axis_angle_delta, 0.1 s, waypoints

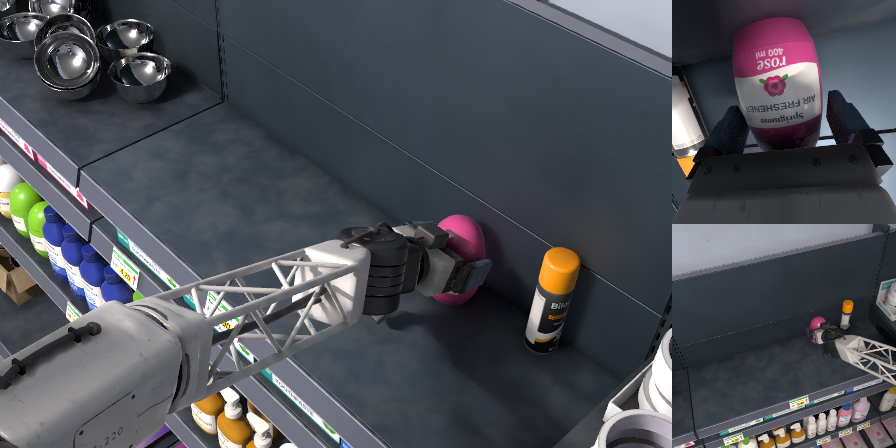R 790 136 83, 91 0 -42, 0 100 0, 94. Camera 43 -408 956, 51 54 -67, 74 -68 2

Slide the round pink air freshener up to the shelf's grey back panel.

position: -4.2 0.0 2.0; rotation: -0.15 -0.03 0.99 0.4
